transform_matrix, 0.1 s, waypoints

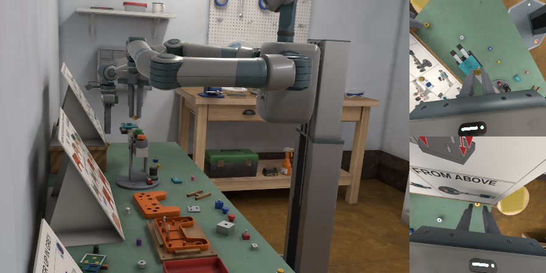R 756 -266 73, 0 0 -100, 21 -98 0, 30. L 616 -11 196, 0 0 -100, -95 31 0, 19. Base. Camera 491 1651 503, -9 -97 -22, -100 8 6
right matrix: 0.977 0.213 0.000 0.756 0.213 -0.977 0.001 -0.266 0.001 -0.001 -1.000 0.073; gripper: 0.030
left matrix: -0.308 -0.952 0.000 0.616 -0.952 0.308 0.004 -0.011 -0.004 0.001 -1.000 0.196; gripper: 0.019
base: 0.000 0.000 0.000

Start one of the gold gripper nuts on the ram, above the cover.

right matrix: 0.980 0.201 0.001 0.756 0.201 -0.980 0.003 -0.265 0.001 -0.002 -1.000 0.073
left matrix: -0.308 -0.951 -0.002 0.614 -0.951 0.308 -0.001 -0.014 0.001 0.002 -1.000 0.188; gripper: 0.000
